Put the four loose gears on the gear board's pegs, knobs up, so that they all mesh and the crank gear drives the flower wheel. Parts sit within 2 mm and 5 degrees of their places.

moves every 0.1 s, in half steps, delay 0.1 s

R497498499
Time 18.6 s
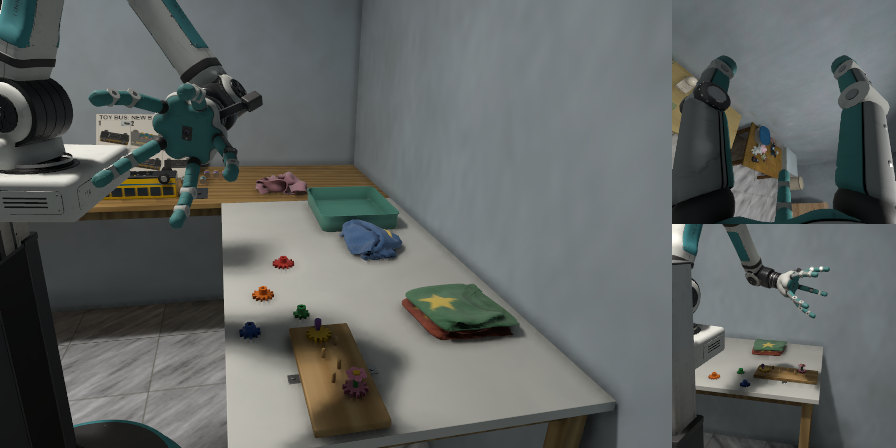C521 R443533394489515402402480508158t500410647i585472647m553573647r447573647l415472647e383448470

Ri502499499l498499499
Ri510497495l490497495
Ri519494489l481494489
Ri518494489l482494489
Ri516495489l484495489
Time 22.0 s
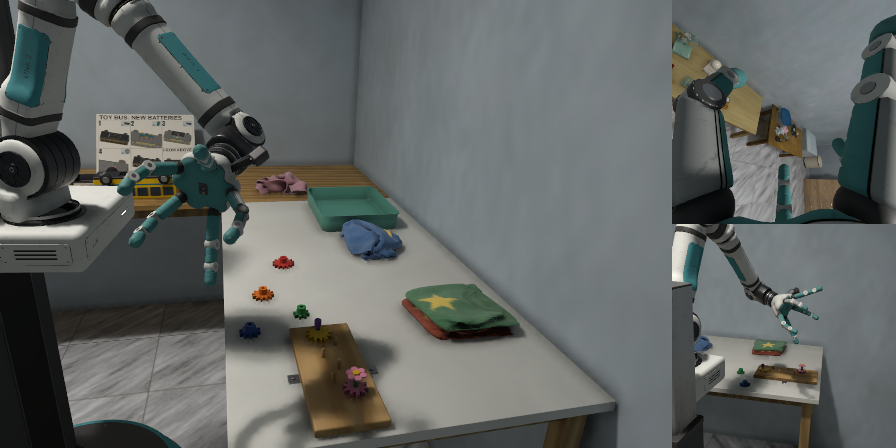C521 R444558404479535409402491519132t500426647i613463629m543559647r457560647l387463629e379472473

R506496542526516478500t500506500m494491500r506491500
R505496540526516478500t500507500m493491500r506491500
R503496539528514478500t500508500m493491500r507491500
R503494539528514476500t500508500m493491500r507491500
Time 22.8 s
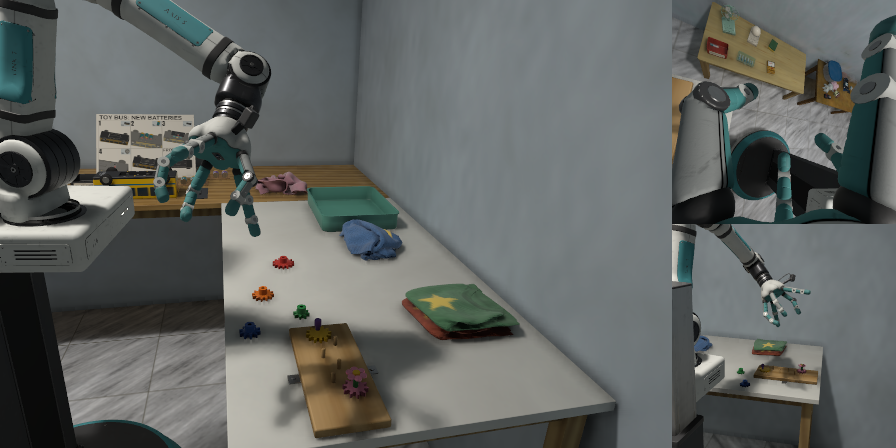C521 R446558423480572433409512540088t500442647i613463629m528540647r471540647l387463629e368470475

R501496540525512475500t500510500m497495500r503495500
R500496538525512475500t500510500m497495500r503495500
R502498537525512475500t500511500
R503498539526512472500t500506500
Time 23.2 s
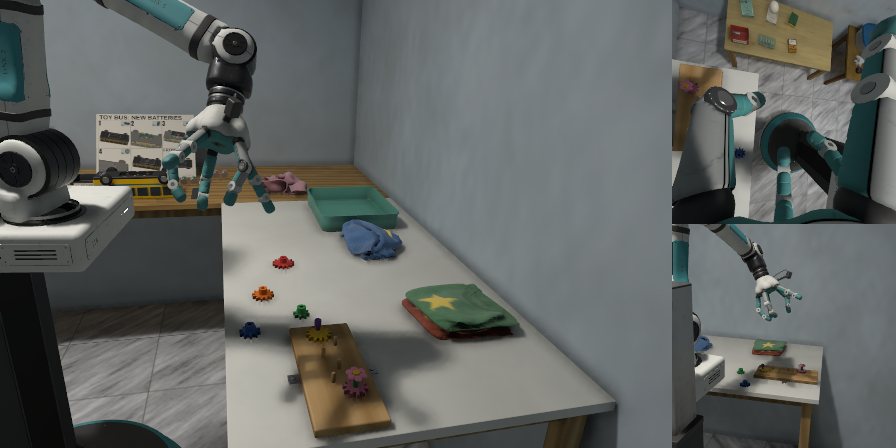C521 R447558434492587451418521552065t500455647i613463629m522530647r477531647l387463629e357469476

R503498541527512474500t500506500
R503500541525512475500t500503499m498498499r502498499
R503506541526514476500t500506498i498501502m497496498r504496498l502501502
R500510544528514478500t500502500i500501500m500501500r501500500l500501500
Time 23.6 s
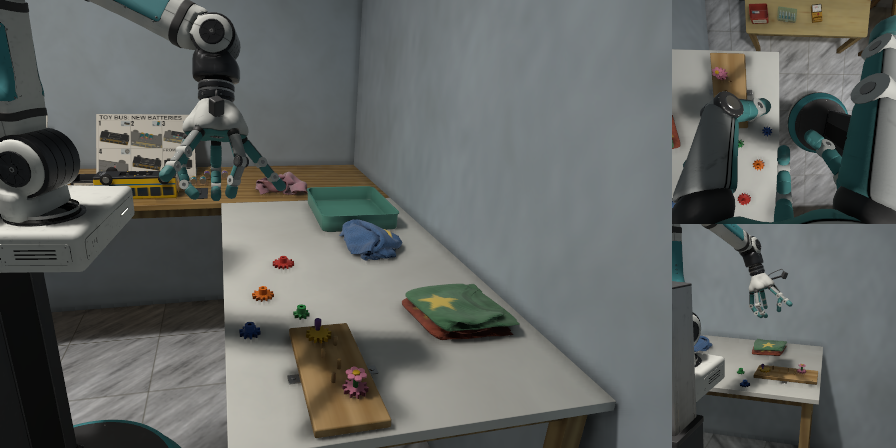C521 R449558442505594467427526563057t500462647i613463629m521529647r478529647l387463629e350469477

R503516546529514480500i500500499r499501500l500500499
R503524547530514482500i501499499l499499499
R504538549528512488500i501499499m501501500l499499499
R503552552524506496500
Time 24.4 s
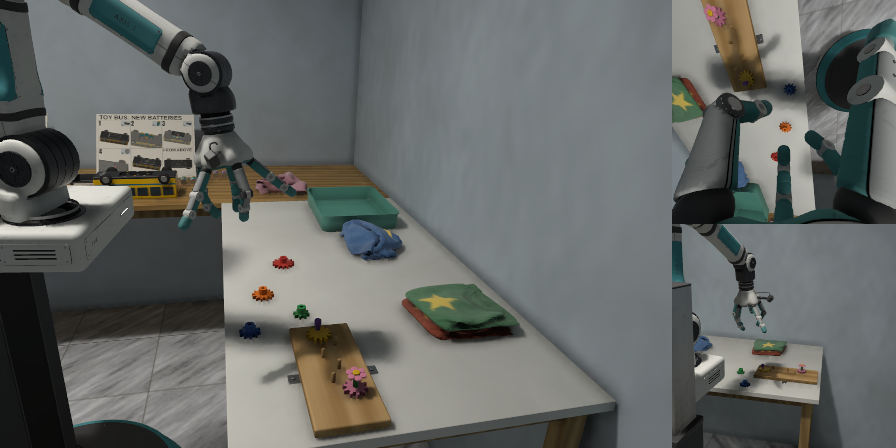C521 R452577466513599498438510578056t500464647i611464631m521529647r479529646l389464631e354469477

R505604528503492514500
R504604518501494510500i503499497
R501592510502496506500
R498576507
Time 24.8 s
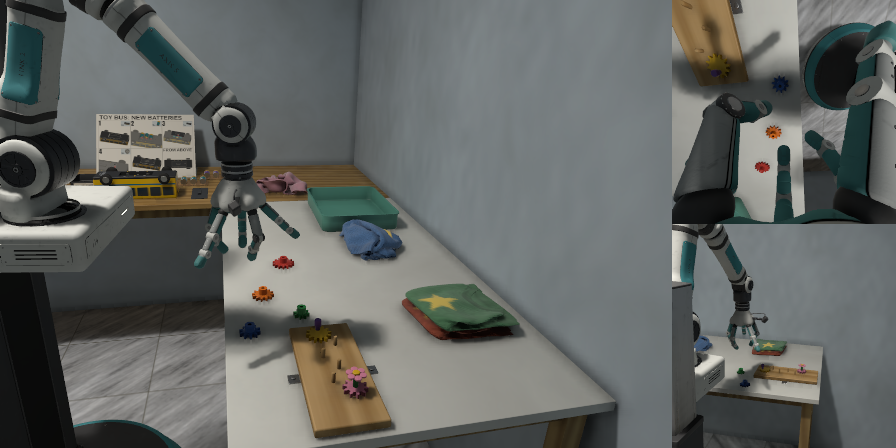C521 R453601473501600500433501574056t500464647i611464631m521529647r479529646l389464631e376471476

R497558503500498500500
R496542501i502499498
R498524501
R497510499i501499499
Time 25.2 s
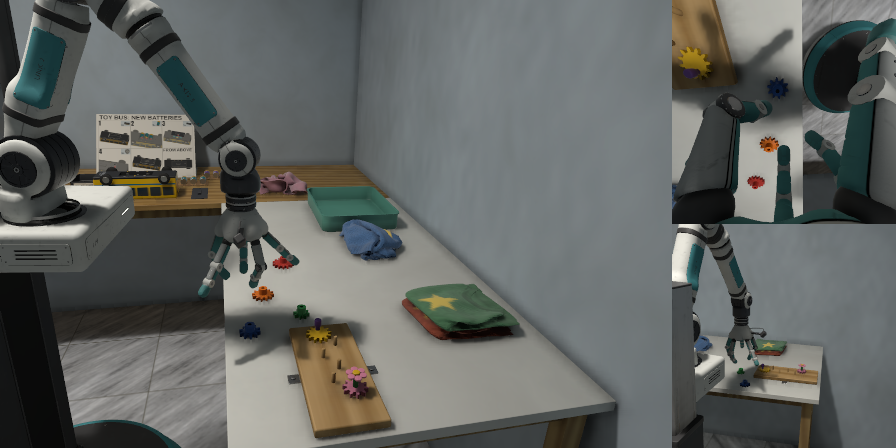C521 R453615474499600500431500573056t500464647i612464630m521529647r479529646l389464630e387475476

R499502498
hold
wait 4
R497498497
hold
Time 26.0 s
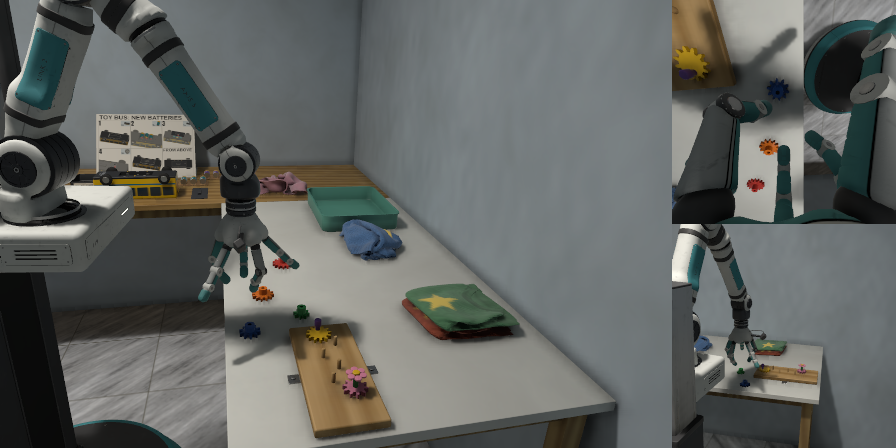C521 R453616474500600500431500573056t500464647i613463629m521529647r479529646l388464630e388475476

hold
R497498499
hold
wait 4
R506498492
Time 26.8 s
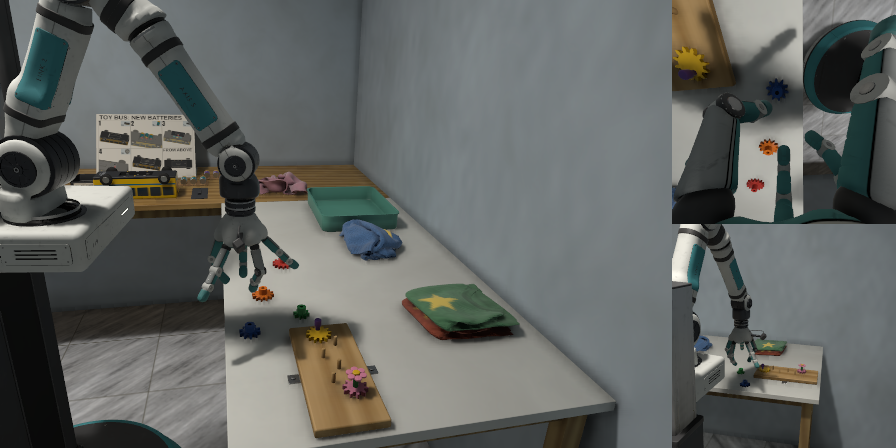C521 R453616474500600500431500573056t500464647i613463629m521529647r479529646l388464630e388475476

R514500487502502499500
R514518487
R511540488500502500500
R508556491
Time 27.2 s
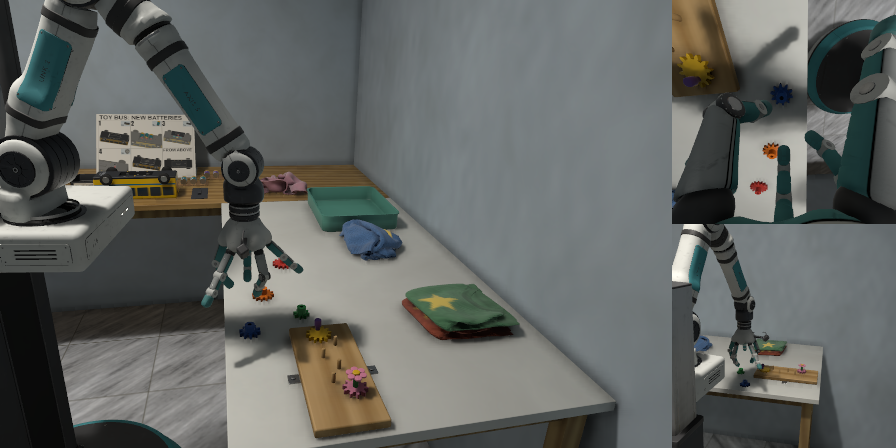C521 R456621472500600501432499574056t500464647i613463629m521529647r479529646l388464630e394477474

R503558495
R499548496
R497534499
R498520501
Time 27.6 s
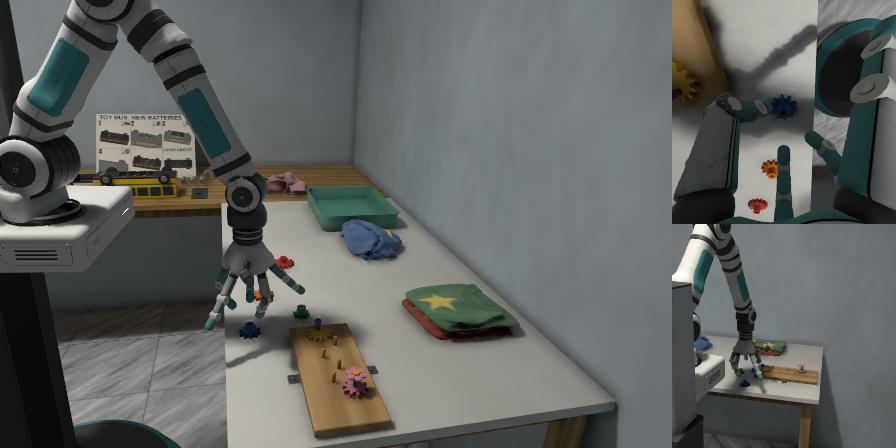C521 R456632471500600500432499574056t500464647i613463629m521529647r479529646l388464630e403482474

R498508501
R499502498
hold
hold
hold
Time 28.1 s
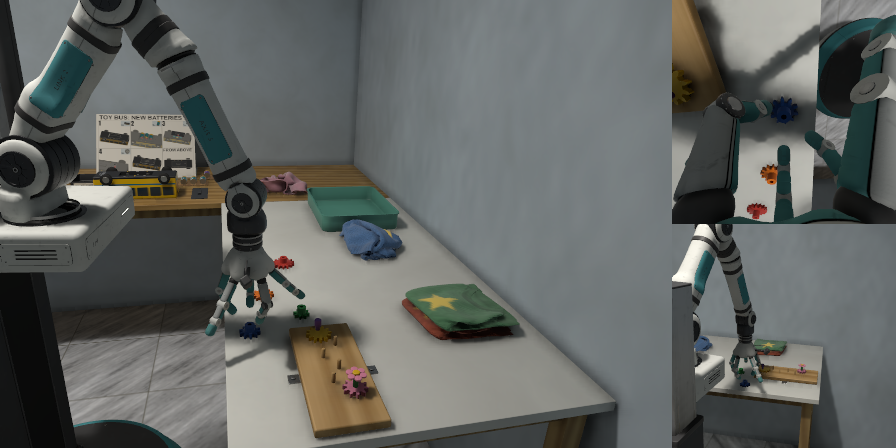C521 R456633471500600500432500574056t500464647i613463629m521529647r479529646l388464630e404483474

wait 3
R497508499t500504500m498497500r502498500l499500499
R497518499499502498500t500506500m497496500r503497500
R499526498r503497500
R499526498t500506500m497496500r503497500l498499498
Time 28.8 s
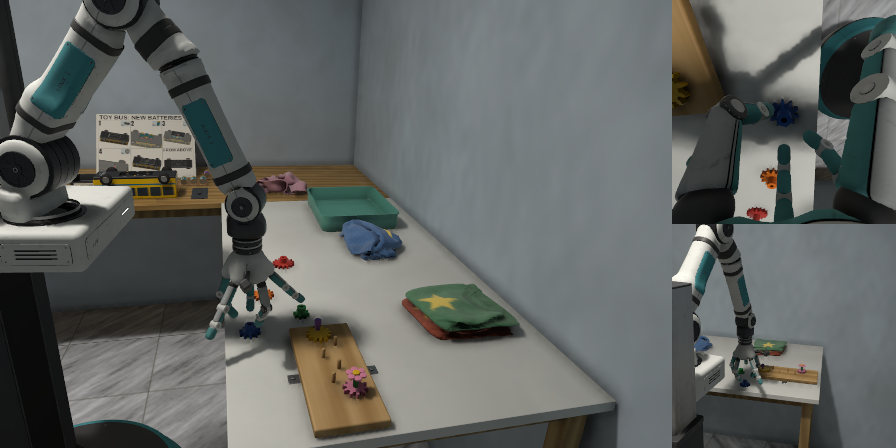C521 R456637471501600500433500574048t500469647i613463629m519526647r481526646l389464631e407485474

R499520498t500505500m497496500r502496500
R499514498t500506500m497496500r502496500
R499506498t500506500m497496500r502496500
R497502499t500506500m497496500r503496500
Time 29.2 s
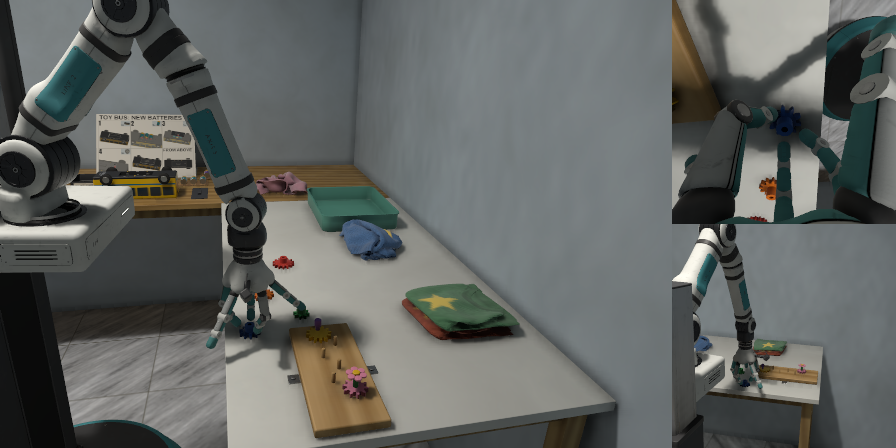C521 R457640471501600500433500574038t500475647i613463629m516522647r483523646l388464630e409487473

Rt500506500m497496500
Rt500506500m497496500r503496500
Rt500506500m497496500r503496500
Rt500506500m497496500r503496500
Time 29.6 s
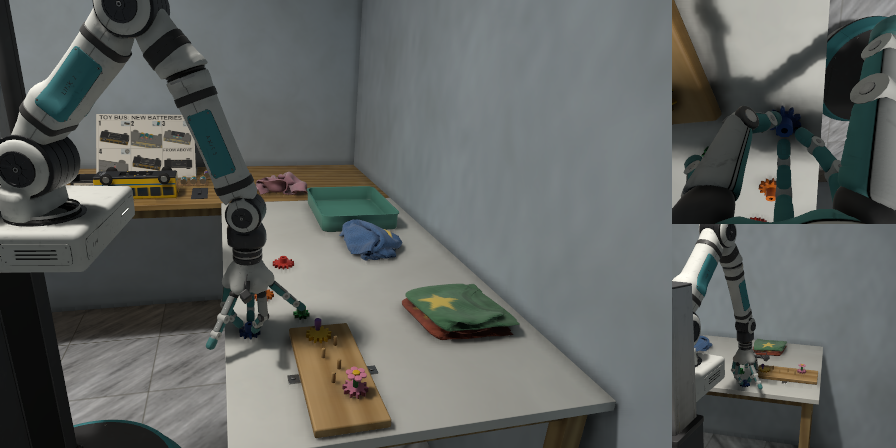C521 R456640471501600500433500574024t500483647i613463629m513517647r487518647l388464630e409487473

Rt500506500m497496500r503496500
Rt500502500r503496500
Rt500500499m500499499r503496500
Rt500505498m497496498r502498499
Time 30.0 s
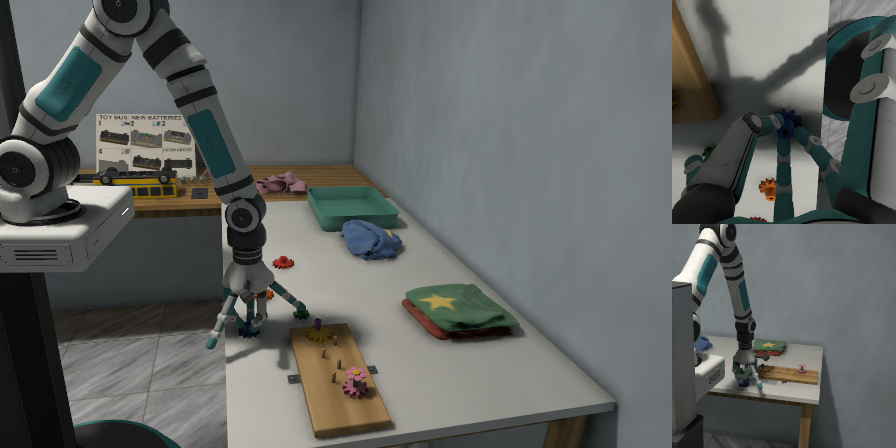C521 R456640471501600500433500574019t500486648i613463629m511516648r489515647l388464630e409487473

Rt500511495i497501502m495493496r504496497l502501501
Rt500515492i494502505m493490494r505493494l505502504
Rt500511494i494502505m494491495r504494496l507502506
Ri494502505r504494496l506502505
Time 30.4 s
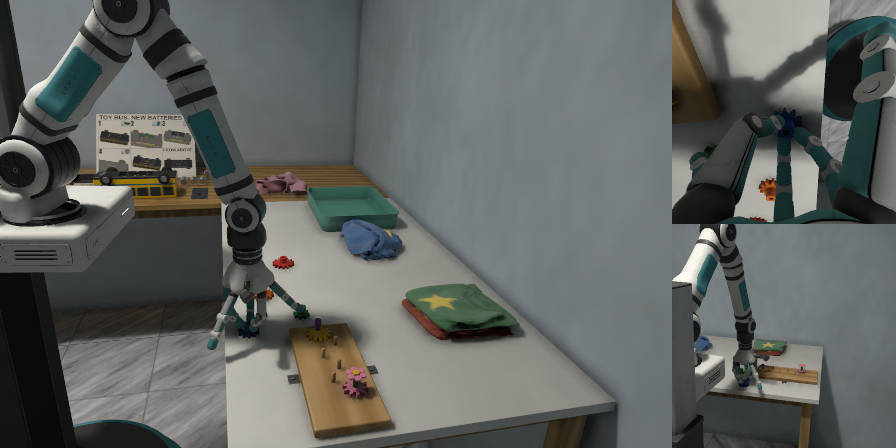C521 R456640471501600500433500574017t500488647i609464632m511516647r490514646l394466635e409487473

Ri494502505l504501503
R500488500i494502505m494490495
R498476501i494502504l502501501
R498462501i494502504
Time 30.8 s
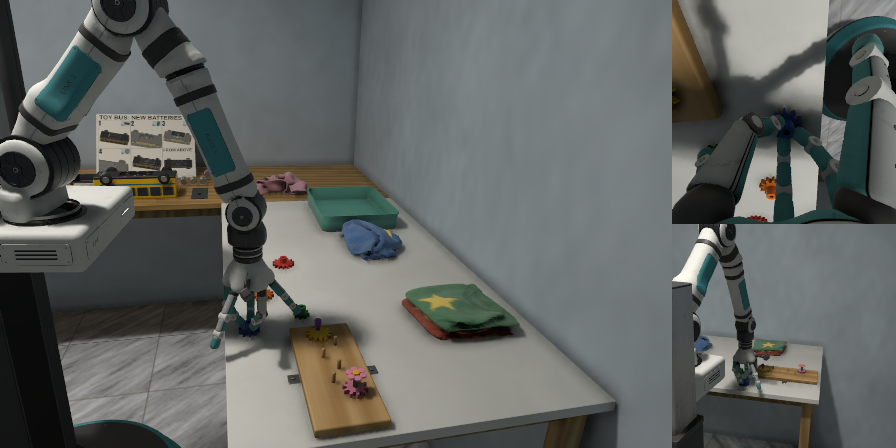C521 R457639471501600500433500574017t500488647i602466638m511516647r489514646l399467639e409487473

R499450498i494502504m494490494l503501502
R515440493499502498500i494503504l505501503
R532436487500502494500
R554444478501504489500
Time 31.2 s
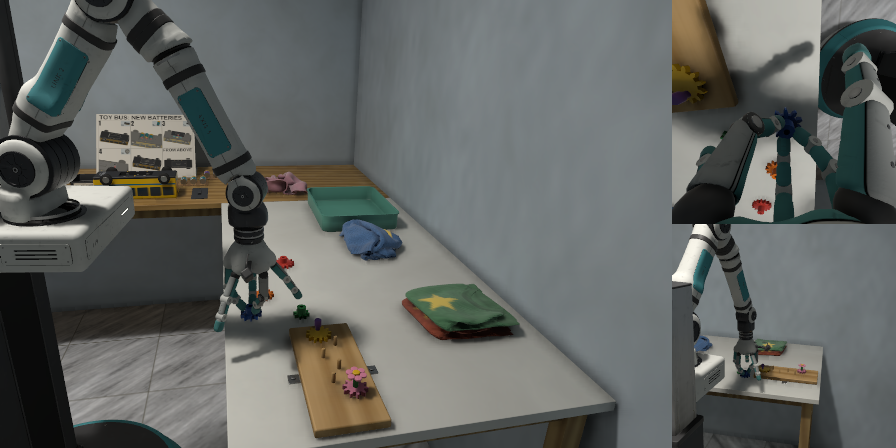C521 R460626470503600500434502575016t500488647i594470643m511516647r490514646l404469642e399480474

R570458470500506487500
R576476470500506487500i498500500m494489494r505495497l502501501
R581488472498506488500
R586496473498508494500t500511494i498500501m493488493r506495496l502501501
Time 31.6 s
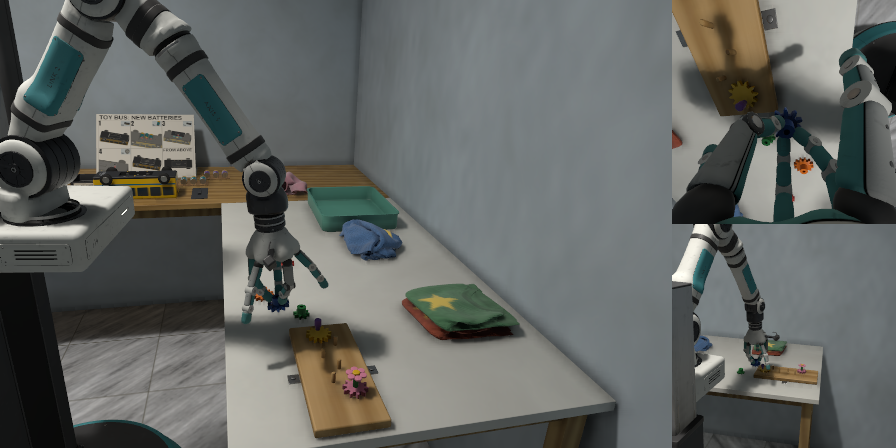C521 R475620464511599499437508577016t500488647i592470644m511516647r490514646l406469643e400481472

R586502473501508502500i497501501l502501501
R582506474503506508500r505494496l502501501
R575510477502506512500t500512493m492487492r505494496l502501501
R561518479503506514500l502501501
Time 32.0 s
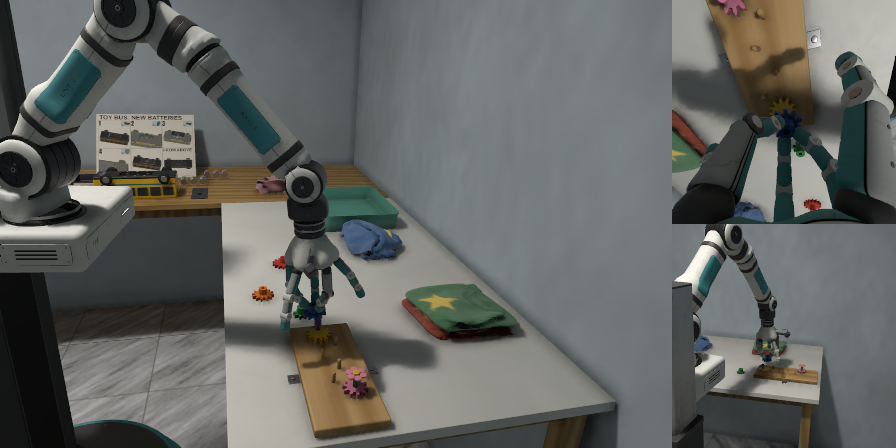C521 R493621458508600499441505581016t500488647i589471645m511516647r490514646l408470644e411489469

R547524482502504512500
R528524488l502500500
R513522496t500513493r506494496
R504514499m492486492l501500500
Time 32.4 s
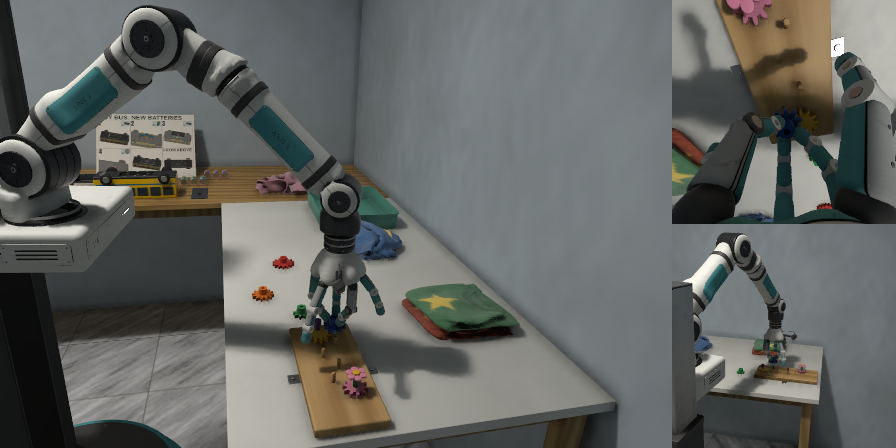C521 R502627455500600500443500582016t500488647i589471645m511516647r490514646l410471645e422500467

R500508500
hold
R497500499
hold
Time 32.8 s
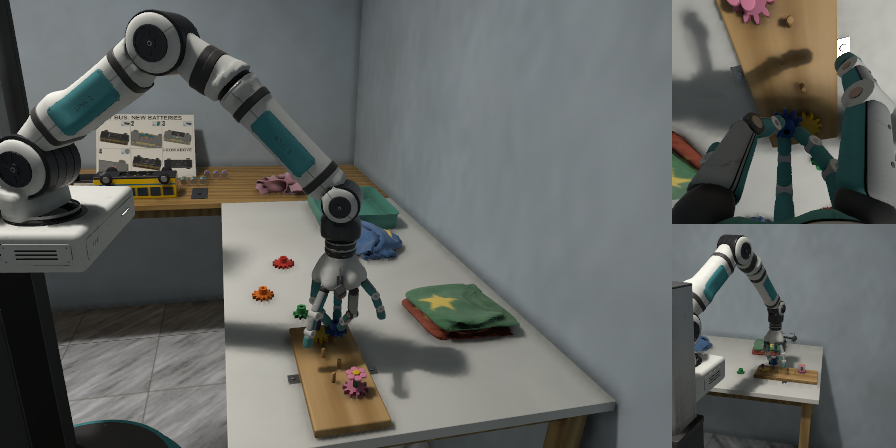C521 R503628455501600500443500582016t500488647i589471645m512516647r491514646l411471645e424501466

hold
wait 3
R500498500497496505500
R503498503489488512500
R506502504489486510500
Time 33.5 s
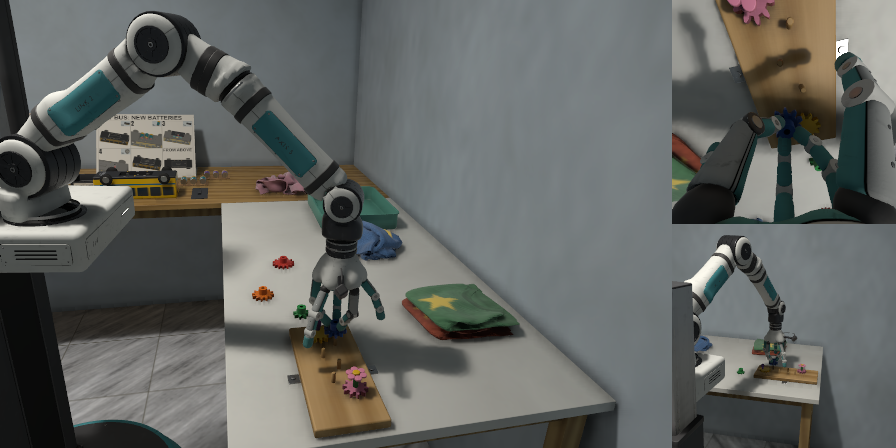C521 R503628455498600499441500581016t500488647i589471645m512516647r491514646l411471645e424502467

R501506502493492504500t501513492m491486491
R496508499
R496508499t501513492
R497508499t501513493
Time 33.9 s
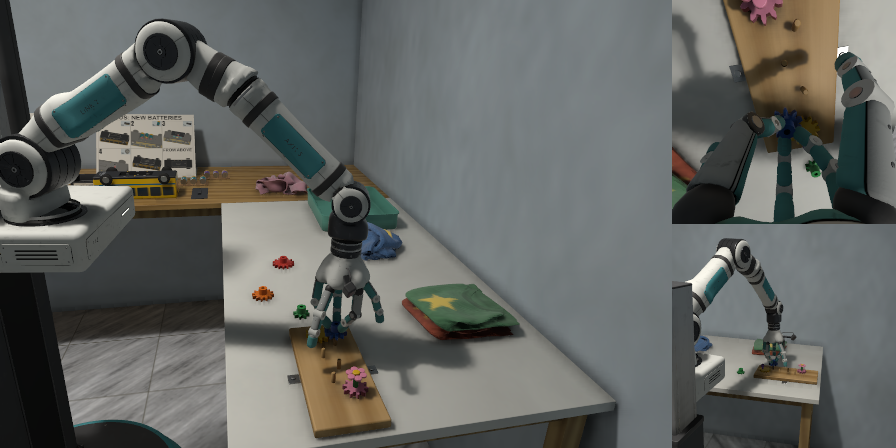C521 R503630456495600494437501577016t500488647i589471645m512516647r491514646l411471645e426505468

R500508500t501512493
R500510500t501512493
R500510500t501513493r505494496
R500508500t501513493
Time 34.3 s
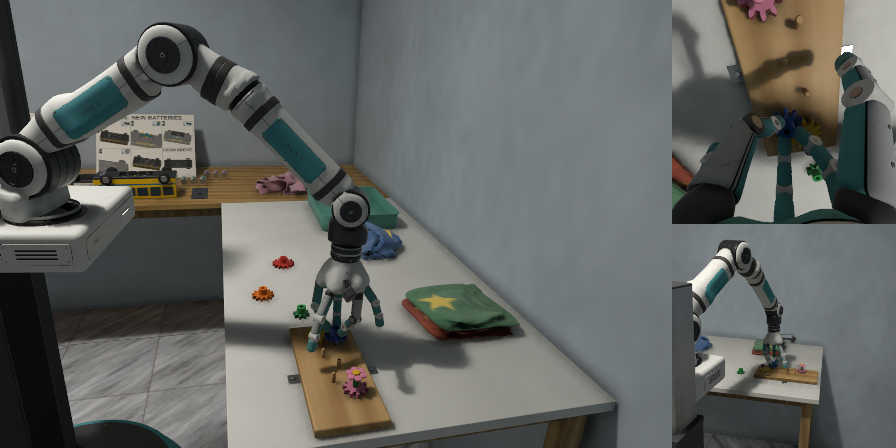C521 R503633456494600494437501577016t500488647i589471645m512515647r491514646l411471645e427506468

R498508501t502513493
R497508499t502513493m490486491
R497510499t502513493
R497508499t502513493
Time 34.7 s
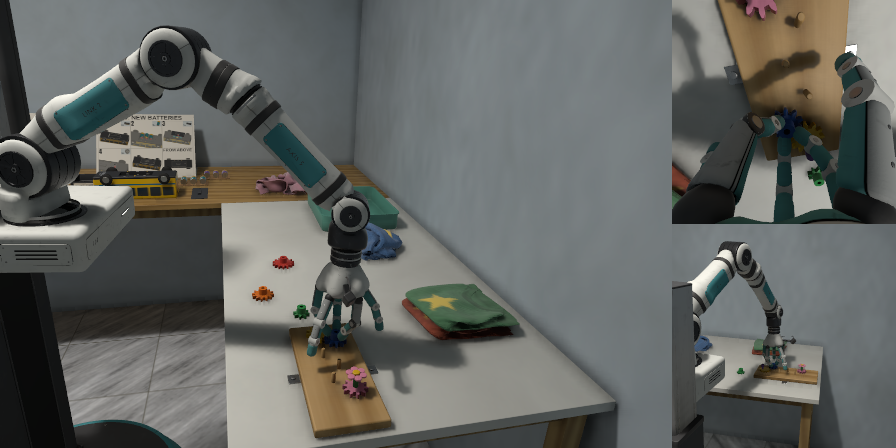C521 R503635455495600494437501577016t500488647i589471645m511516647r491514646l411471645e428507468

R498506501t502513492
Rt502513492m491485490
Rt502513492r504494497
Rt502513493
Rt502513493r504495497
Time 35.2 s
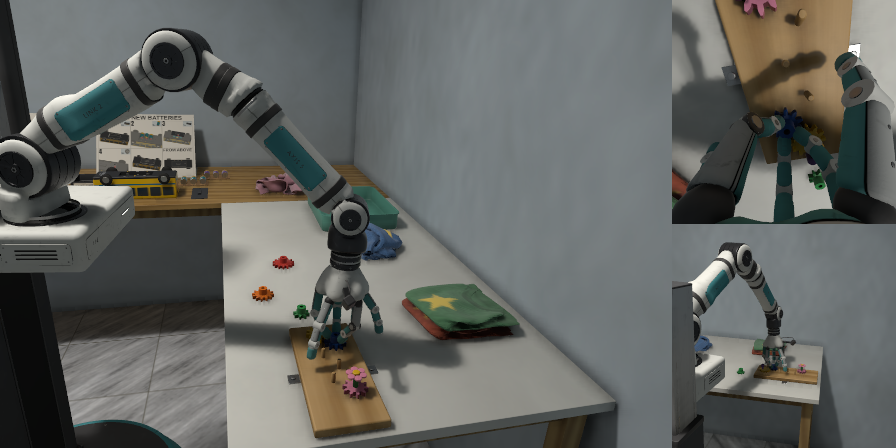C521 R503636456495600494437502577016t500488647i589471645m511515647r490513646l411471645e429508468

Rt502513493m490485491
R497500499t501507497m495493496r502497499
Rt500500499m500500501r500500501
Rt500499500m501500500r500501500
Rm500500499r500501499
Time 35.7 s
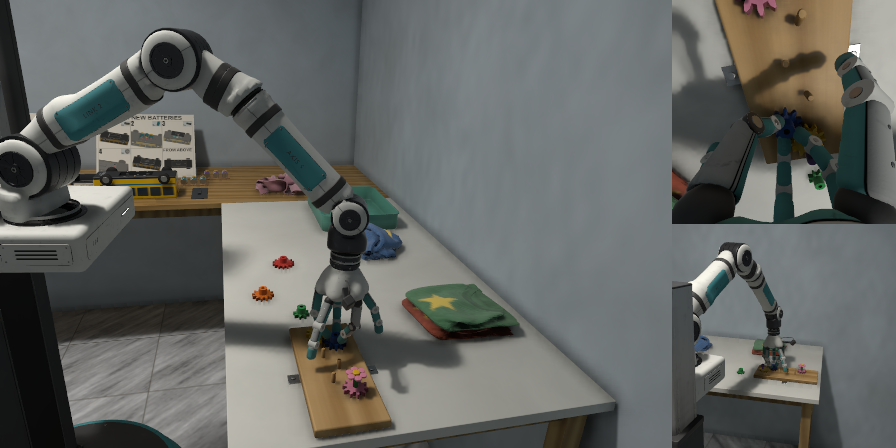C521 R503636456495600494437502577018t500487647i589471645m512516648r490514647l411471645e429508468

Rt500500499m500500499r499501499
R499498498t500499499i502499499m501501499l498500499
R500496500t500495499i503499499m503504499r497504500l497499499
R500494500t500487499i513496493m505507499r495507500l488496494
R500486500t500487500i516495491m506508500r493510501l487496492
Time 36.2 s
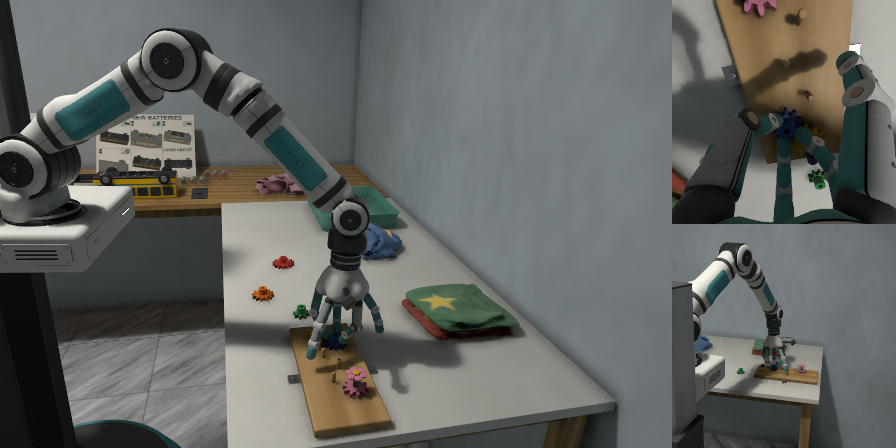C521 R503636456495600494437501577028t500480646i593470643m515520646r487518645l406469643e429508468

R499478498t500489500i515495490m505507500r494509501l487496491
R496466501500502500500i512496491m502503501r496505501l489497492
R492452507501504496500t500498500i508497493m500501500l490497492
R485446518501504489500m499499500r500499500
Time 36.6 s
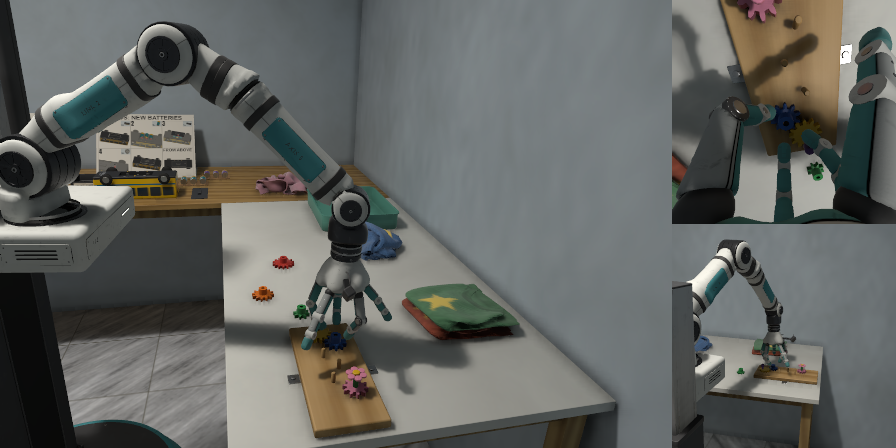C521 R503630456495600494438502578046t500470646i609465633m519526647r482525646l392465633e427506468

R475448532502506480500r501499500
R468458543503508472500i503499497l497499497
R464468548504510469500
R460478551509510470500
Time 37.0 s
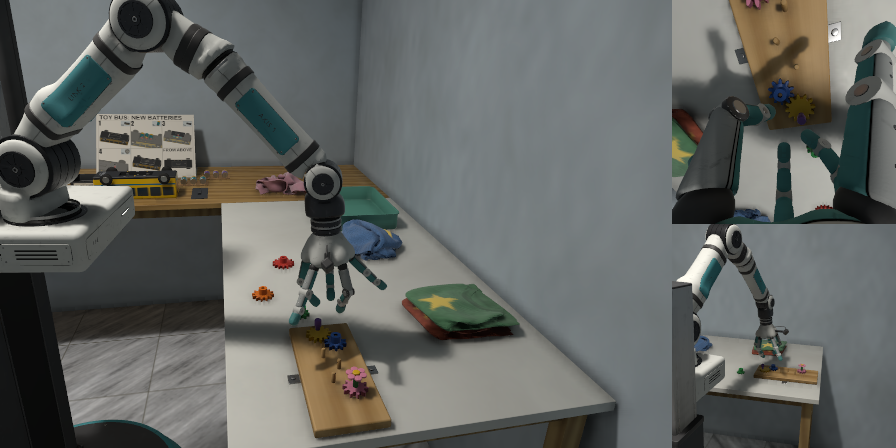C521 R498620464512599495443511581045t500470646i611464631m518525647r482525646l390465632e416493472

R455482555511512471500
R450486563511514477500l497499497
R442490570512514485500
R436496574513514496500
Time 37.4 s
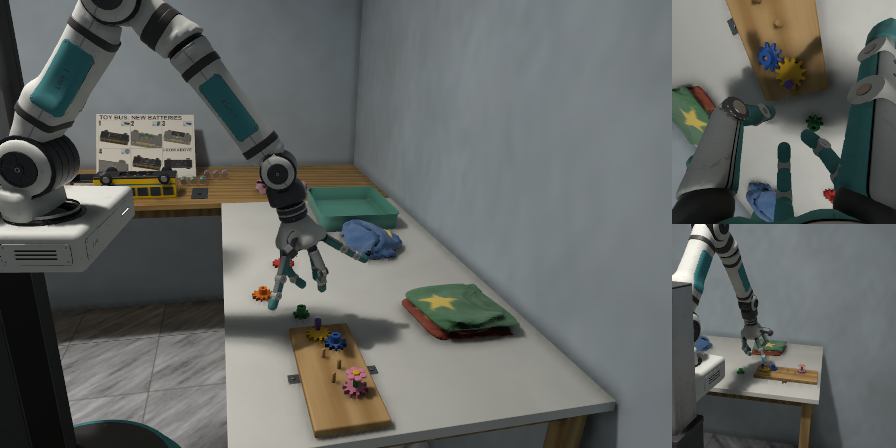C521 R489617478531595500454515587044t500470646i612463630m518525647r482524646l389464631e403482476

R436500574513516506500
R438506572510516516500
R437512570506514525500
R437520570501514529500
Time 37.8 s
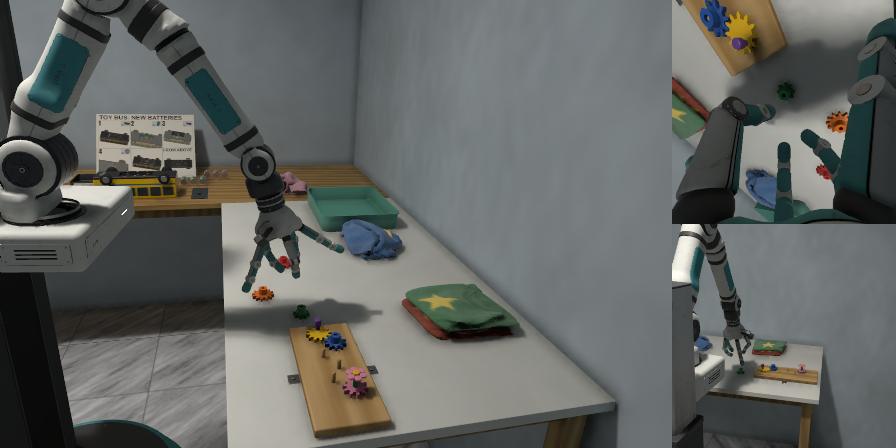C521 R475618494525597503464506593044t500470646i612463630m518525647r482524646l388464630e396479482

R440530567500514530500
R445538557499512528500
R455542541497510522500
R469540527498506513500
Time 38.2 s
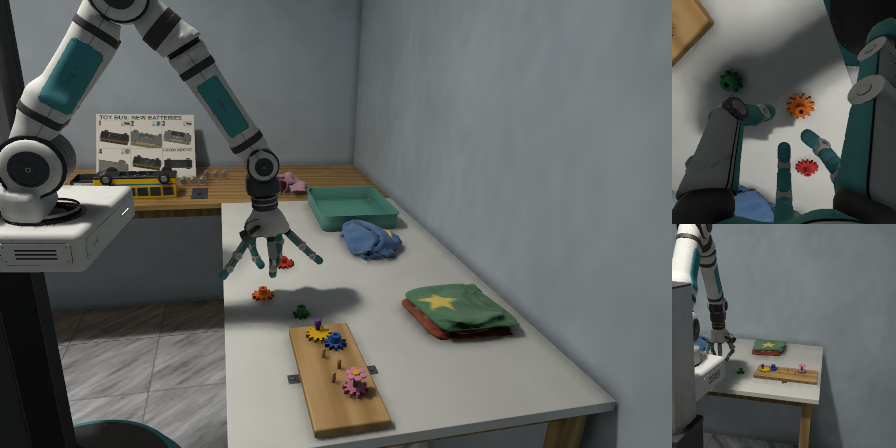C521 R461627509503600500474501597044t500470646i612463630m518525647r482524646l388464630e401482490

R480536515500504506500
R489526506
R494516502501500502500
R498506501
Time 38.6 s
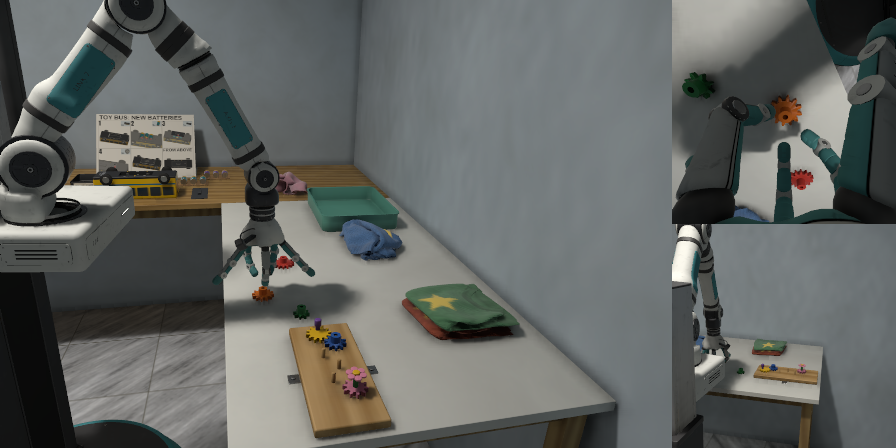C521 R459633511500600500476500597044t500470646i612463630m518525647r482524646l388464630e404485493

hold
hold
hold
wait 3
R497508497t500503500i501500499m498497500r502497500l499499499
